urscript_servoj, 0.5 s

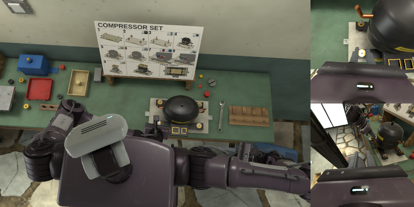R joints 21 110 -97 107 6 67 -157, 175 -368 190, 19 90 -40, 98 -21 0, 24. L joints 44 8 -115 98 17 -85 -87, 328 -103 58, 65 -8 -76, -12 -99 0, 21. Torso joints 882. Base. Camera -10 -103 1339, 32 2 -95, 5 -100 0
servoj([0.3746, 1.9250, -1.6972, 1.8717, 0.1059, 1.1642, -2.7476]) # right
rq_move(199) # right
servoj([0.7764, 0.1346, -2.0106, 1.7035, 0.2913, -1.4771, -1.5131]) # left
rq_move(207) # left
set_torso([0.882])
set_base([0.000, 0.000, 0.0000])

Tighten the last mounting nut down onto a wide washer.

servoj([0.3744, 1.9254, -1.6967, 1.8730, 0.1056, 1.1632, -2.7477]) # right
servoj([0.6927, 0.0065, -1.9470, 1.5507, 0.3606, -1.6877, -1.3863]) # left
set_base([0.000, 0.000, -0.0001])
